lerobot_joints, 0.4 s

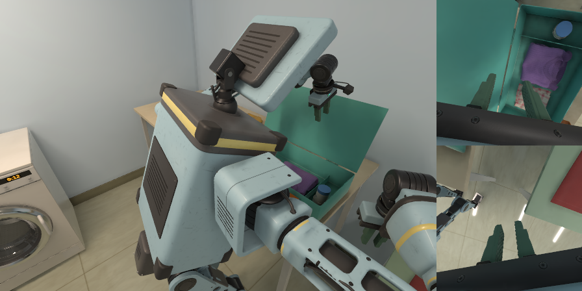R joints 112 87 -83 132 95 -92 1, 341 -376 1000, 2 4 -100, 71 -71 -1, 20. L joints 131 11 -84 81 86 -99 -10, 553 22 1166, 35 6 -94, -92 -17 -35, 44. Torso joints 443. Base. Camera -179 -504 1547, 37 75 -55, 89 -45 -2
{"right_j1.pos": 111.8, "right_j2.pos": 86.6, "right_j3.pos": -83.4, "right_j4.pos": 132.3, "right_j5.pos": 94.6, "right_j6.pos": -92.1, "right_j7.pos": 1.0, "right_grip.pos": 18, "left_j1.pos": 130.8, "left_j2.pos": 11.0, "left_j3.pos": -83.6, "left_j4.pos": 81.2, "left_j5.pos": 86.0, "left_j6.pos": -99.1, "left_j7.pos": -10.5, "left_grip.pos": 40, "t1.pos": 443.4, "forward.pos": 0.0, "left.pos": 0.0, "turn_left.pos": 0.0}

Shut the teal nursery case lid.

{"right_j1.pos": 111.7, "right_j2.pos": 86.5, "right_j3.pos": -83.4, "right_j4.pos": 132.2, "right_j5.pos": 94.6, "right_j6.pos": -92.1, "right_j7.pos": 1.1, "right_grip.pos": 18, "left_j1.pos": 136.0, "left_j2.pos": 15.9, "left_j3.pos": -83.9, "left_j4.pos": 78.3, "left_j5.pos": 83.4, "left_j6.pos": -98.6, "left_j7.pos": -19.1, "left_grip.pos": 40, "t1.pos": 443.6, "forward.pos": -0.1, "left.pos": 0.2, "turn_left.pos": 0.0}
